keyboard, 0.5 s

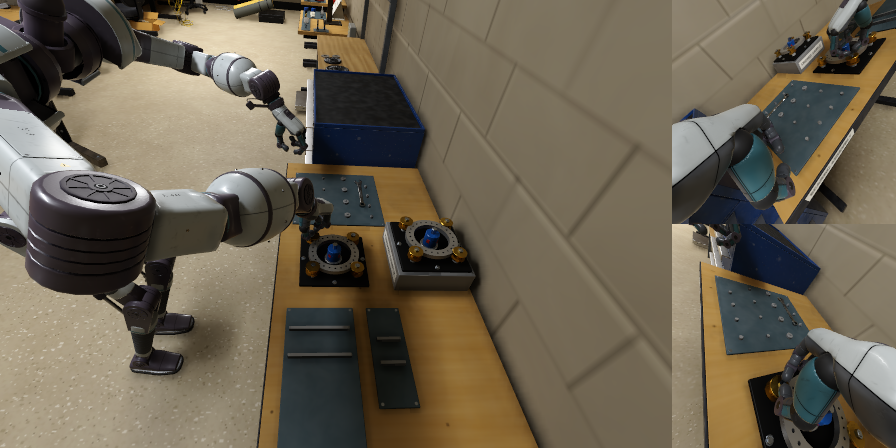R -6 699 732, -1 100 0, 65 1 76, 0, tips 24 43 134, 28 70 136, 9 56 79. L -116 650 1124, 0 100 0, -93 0 37, 9, tips 24 -37 133, 27 -79 135, 8 -54 93. Base. Camera 1554, 6 66 75, 100 -8 0

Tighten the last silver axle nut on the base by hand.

R> a1 s3 e37 L> x1
